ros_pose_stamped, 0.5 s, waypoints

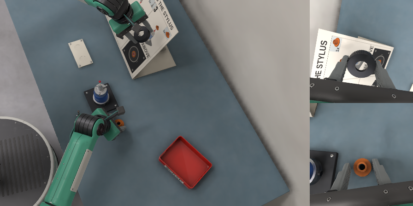R 599 -105 24, 51 22 -83, 40 -92 0, 47. L 730 111 246, 50 -10 -86, -86 -20 -47, 54. Camera 483 -502 1232, 21 34 -92, 95 -28 11
right_pose: {position: {x: 0.5994, y: -0.1047, z: 0.0238}, orientation: {x: -0.937, y: -0.196, z: -0.284, w: 0.060}}
right_gripper: {position: 0.0466}
left_pose: {position: {x: 0.7302, y: 0.1105, z: 0.2461}, orientation: {x: -0.741, y: 0.619, z: -0.229, w: 0.126}}
left_gripper: {position: 0.0542}

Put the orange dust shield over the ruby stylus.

right_pose: {position: {x: 0.6006, y: -0.1048, z: 0.0212}, orientation: {x: -0.936, y: -0.196, z: -0.285, w: 0.060}}
right_gripper: {position: 0.0136}
left_pose: {position: {x: 0.7301, y: 0.1105, z: 0.2463}, orientation: {x: -0.741, y: 0.618, z: -0.230, w: 0.126}}
left_gripper: {position: 0.0458}
